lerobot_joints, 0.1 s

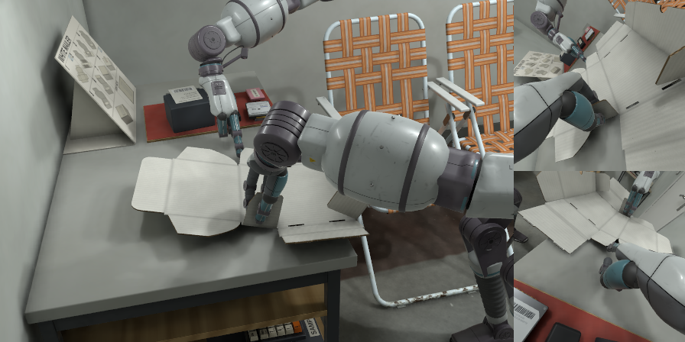R joints 91 49 -81 74 107 -66 -72, 766 -304 809, -1 -12 -99, 4 99 -12, 0, tips 36 102 108, 36 173 124, 7 50 80. L joints 75 37 -54 87 82 -67 -62, 776 114 845, 23 1 -97, 4 100 2, 0, tips 21 -49 153, 30 -64 155, 5 -68 154. Torso joints 469. Base. Camera 956 1006 1470, -17 -85 -50, -97 23 -6
{"right_j1.pos": 91.4, "right_j2.pos": 48.8, "right_j3.pos": -81.4, "right_j4.pos": 74.3, "right_j5.pos": 107.2, "right_j6.pos": -65.5, "right_j7.pos": -71.6, "right_grip.pos": 0, "right_thumb_x.pos": 35.8, "right_thumb_y.pos": 102.2, "right_thumb_z.pos": 108.1, "right_index_x.pos": 35.8, "right_index_y.pos": 172.8, "right_index_z.pos": 124.3, "right_middle_x.pos": 7.4, "right_middle_y.pos": 49.6, "right_middle_z.pos": 80.2, "left_j1.pos": 74.5, "left_j2.pos": 36.9, "left_j3.pos": -53.7, "left_j4.pos": 87.3, "left_j5.pos": 81.9, "left_j6.pos": -66.8, "left_j7.pos": -62.0, "left_grip.pos": 0, "left_thumb_x.pos": 20.7, "left_thumb_y.pos": -48.8, "left_thumb_z.pos": 153.0, "left_index_x.pos": 30.2, "left_index_y.pos": -64.3, "left_index_z.pos": 154.6, "left_middle_x.pos": 4.6, "left_middle_y.pos": -67.9, "left_middle_z.pos": 153.9, "t1.pos": 468.7, "forward.pos": 0.0, "left.pos": 0.0, "turn_left.pos": 0.0}

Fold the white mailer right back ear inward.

{"right_j1.pos": 90.4, "right_j2.pos": 47.9, "right_j3.pos": -80.8, "right_j4.pos": 71.4, "right_j5.pos": 109.7, "right_j6.pos": -65.3, "right_j7.pos": -75.4, "right_grip.pos": 0, "right_thumb_x.pos": 35.5, "right_thumb_y.pos": 101.9, "right_thumb_z.pos": 108.0, "right_index_x.pos": 38.8, "right_index_y.pos": 173.8, "right_index_z.pos": 124.3, "right_middle_x.pos": 7.4, "right_middle_y.pos": 49.6, "right_middle_z.pos": 80.1, "left_j1.pos": 70.0, "left_j2.pos": 41.1, "left_j3.pos": -52.5, "left_j4.pos": 96.2, "left_j5.pos": 74.8, "left_j6.pos": -57.7, "left_j7.pos": -61.6, "left_grip.pos": 0, "left_thumb_x.pos": 26.4, "left_thumb_y.pos": -84.4, "left_thumb_z.pos": 136.3, "left_index_x.pos": 28.2, "left_index_y.pos": -38.9, "left_index_z.pos": 141.8, "left_middle_x.pos": 6.5, "left_middle_y.pos": -56.5, "left_middle_z.pos": 148.4, "t1.pos": 469.2, "forward.pos": 0.1, "left.pos": 0.1, "turn_left.pos": 0.0}
